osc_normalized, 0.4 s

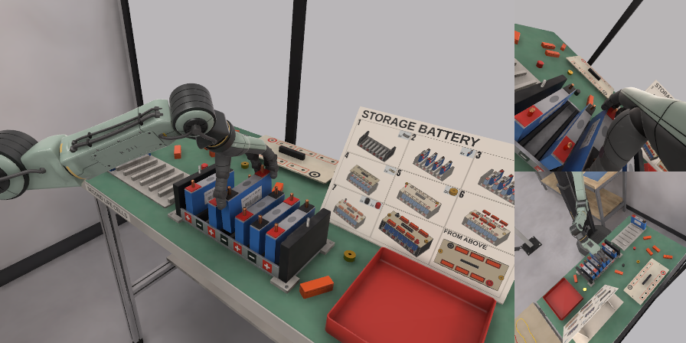R 584 -438 991, 8 -8 -99, 100 1 8, 115, tips 19 -20 143, 27 128 146, 6 141 144, -16 129 144. Base. Camera 49 -851 1414, 71 50 -49, 58 -81 2

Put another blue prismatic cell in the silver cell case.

[-0.007, 0.002, 0.007, 0.000, 0.000, 0.000, -1.00, 0.000, -0.012, 0.001, -0.004, 0.008, 0.000, 0.002, 0.021, -0.004, 0.000, 0.000, 0.000, 0.000, 0.000, 0.000]
